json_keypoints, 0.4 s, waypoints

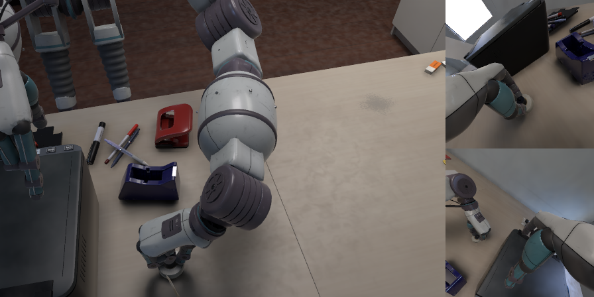R 689 7 303, 0 0 -100, 100 0 0, 83, tips 21 -14 152, 22 125 154, 8 54 93. L 783 170 40, 1 -3 -100, 8 100 -3, 9, tips 21 -38 153, 23 -79 155, 9 -56 78. Camera 1114 191 764, -62 16 -77, 24 97 1
{"right": {"points": [688.5, 7.6, 422.7, 637.1, 7.2, 302.6, 740.2, 7.3, 302.7], "thumb": [21.4, -13.8, 151.9], "index": [22.0, 125.5, 154.1], "middle": [8.4, 54.1, 92.7]}, "left": {"points": [781.7, 173.3, 160.4, 784.4, 184.3, 40.1, 782.1, 155.6, 40.8], "thumb": [21.4, -38.1, 153.2], "index": [23.3, -78.6, 154.6], "middle": [8.7, -56.2, 78.3]}}

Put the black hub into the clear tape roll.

{"right": {"points": [688.9, 7.8, 423.0, 637.2, 7.8, 303.0, 740.6, 7.7, 302.9], "thumb": [21.3, -13.4, 152.0], "index": [21.8, 129.6, 152.5], "middle": [8.4, 54.1, 92.6]}, "left": {"points": [781.5, 173.4, 160.0, 784.2, 185.0, 39.6, 781.7, 154.6, 40.5], "thumb": [20.7, -37.0, 153.3], "index": [23.3, -79.8, 154.7], "middle": [8.7, -56.2, 78.2]}}
